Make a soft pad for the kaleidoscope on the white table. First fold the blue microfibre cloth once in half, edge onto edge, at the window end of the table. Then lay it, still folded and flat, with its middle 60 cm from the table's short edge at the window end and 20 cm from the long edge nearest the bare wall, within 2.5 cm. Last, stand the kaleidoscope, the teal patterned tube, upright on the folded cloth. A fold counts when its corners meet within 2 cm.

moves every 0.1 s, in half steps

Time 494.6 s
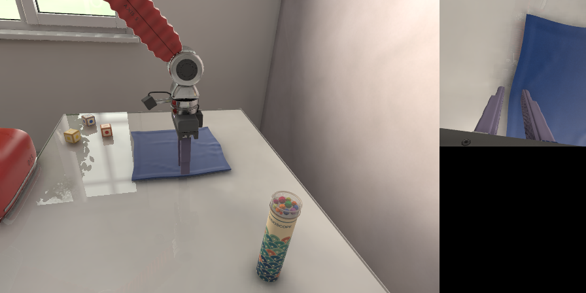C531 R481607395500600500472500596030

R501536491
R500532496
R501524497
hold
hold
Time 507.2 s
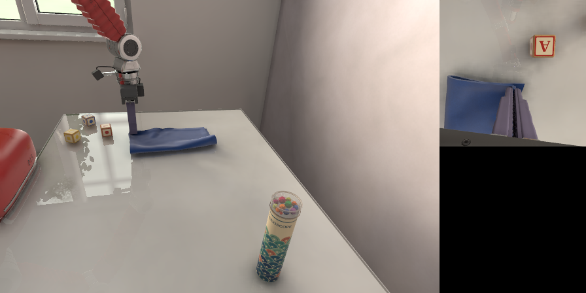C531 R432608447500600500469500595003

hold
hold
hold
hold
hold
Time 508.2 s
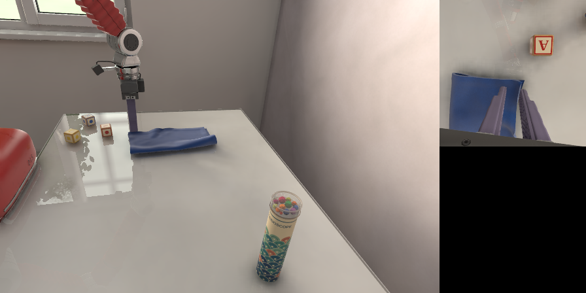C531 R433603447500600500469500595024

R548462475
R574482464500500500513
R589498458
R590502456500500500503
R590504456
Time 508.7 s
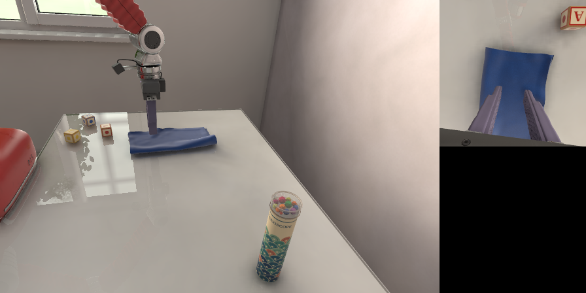C531 R453600437499600501470499595040

R585502458
R574502464
R560502471
R542500480
R527498486499500498503
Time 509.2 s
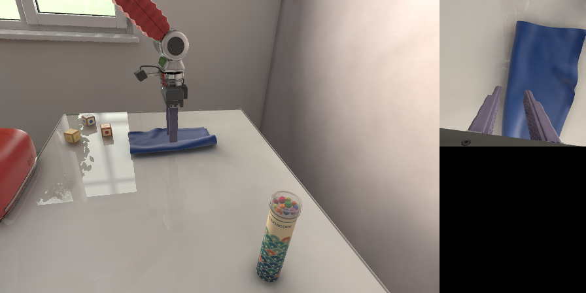C531 R468601429499600500469499595040

R512498493
hold
R500498500
hold
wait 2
R499510496
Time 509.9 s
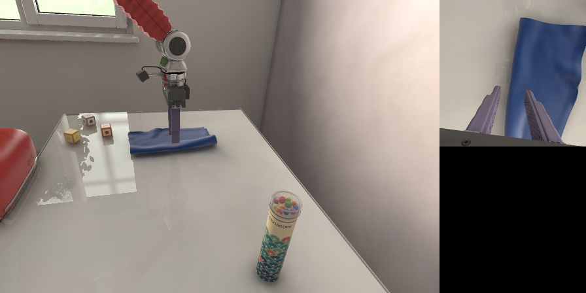C531 R470601428500600500469500595043

R499524492
R499538492500502500500
R500540496
R499536498
R500526500500500500491
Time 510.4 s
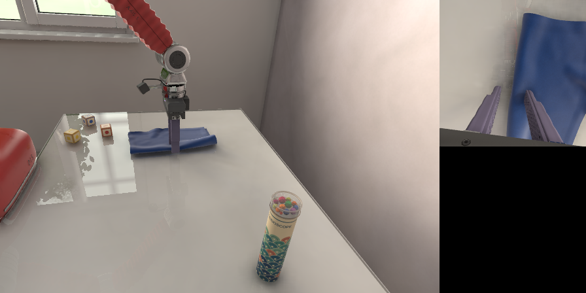C531 R469610427500600500470500595043

R497512503
R496504508500500500482
R495504510
R495502510497500499477
R496502508
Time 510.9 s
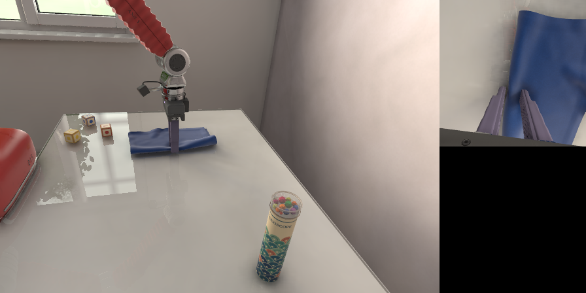C531 R469611429500600500470500595022

R496504508500500500490
R495504508500500500491
R495504508500500500494
hold
hold
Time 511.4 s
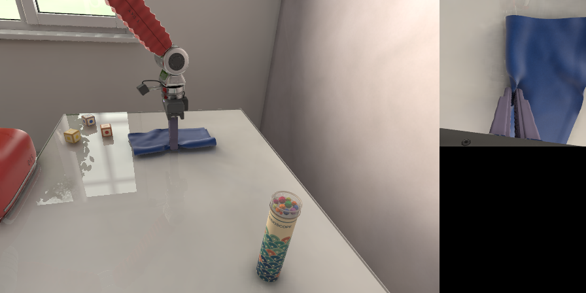C531 R469611431500600500470500596007

hold
R502496495
R510490486
R523490470
R533492458500496500500
R545494445500494500500
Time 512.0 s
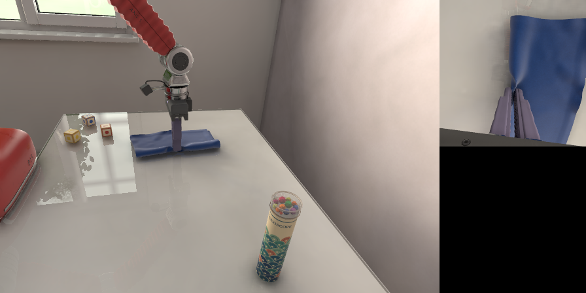C531 R473610426500600500469500595006

R555496435500494500500
R563498423498494501500
R569498416497492499500
R570498414499492498500
R570496414499492498500
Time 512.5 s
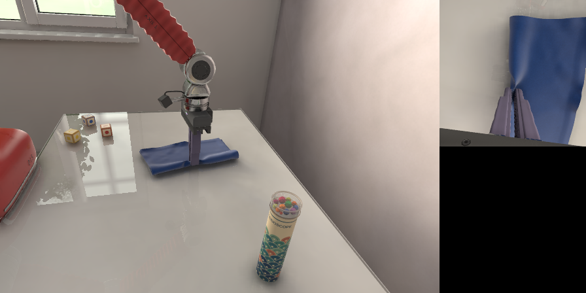C531 R487610408500600500464500593006

R573496415500492500500
R573498415500492500500
R572498413499494498500
R570498414499494498500
R568498415497492499500
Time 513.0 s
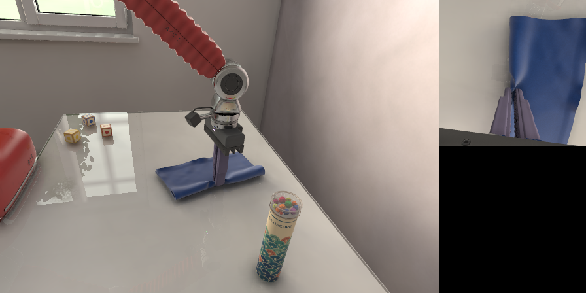C531 R505610386500600501458499591006

R569498416499492498500
R564498425499492498500
R556498432499494498500
R545498445499494498500
R536498454
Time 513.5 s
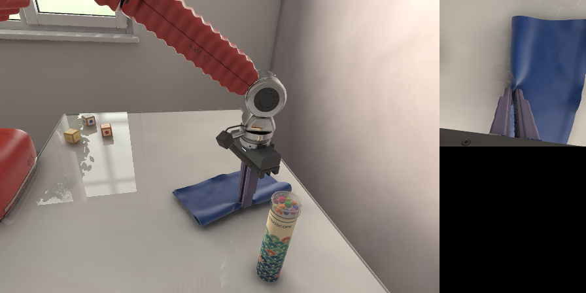C531 R521610367500600500452500588006

R527498469
R516498481498498501500
R509498490
hold
hold
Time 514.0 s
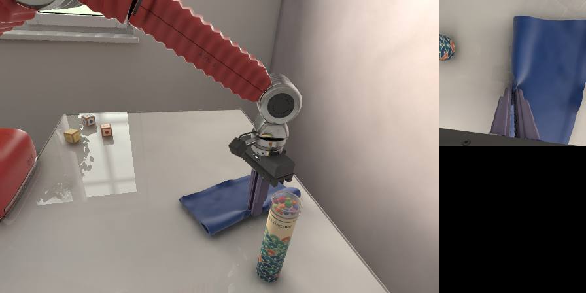C531 R526610361500600500451500587006

hold
R498496501499500498516
hold
hold
hold
hold
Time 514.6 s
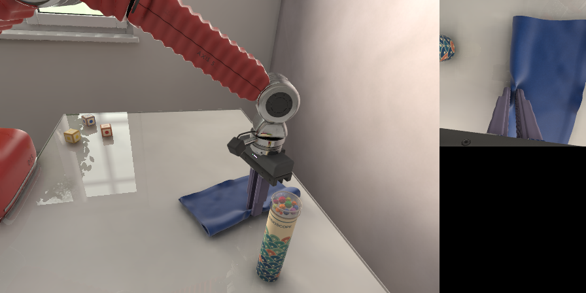C531 R526610361500600500451501587010

hold
hold
R501498497
R502496495
R504492492
